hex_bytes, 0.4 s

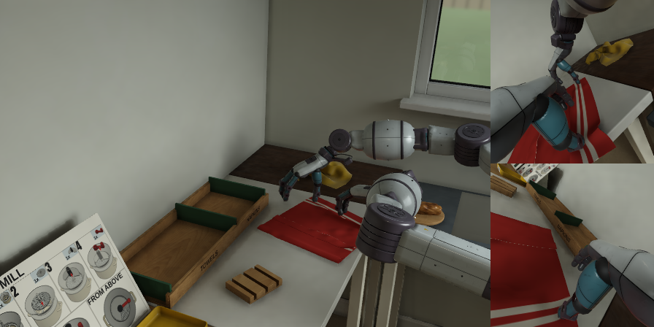R 218 934 1807, -15 99 -3, -97 -15 -21, 95, tips 21 0 154, 30 116 154, 6 116 154. L 390 930 1652, -20 96 18, 73 27 -63, 72, tips 23 -13 153, 29 -104 155, 6 -105 154. Base. Camera 1803, 1 41 91, 100 -1 0

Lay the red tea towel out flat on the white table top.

8BD6D67B27777DC8C832B80080080080080080080080080060488F7CA83D7FC7FD5D07EB813800800800800800800800800800800
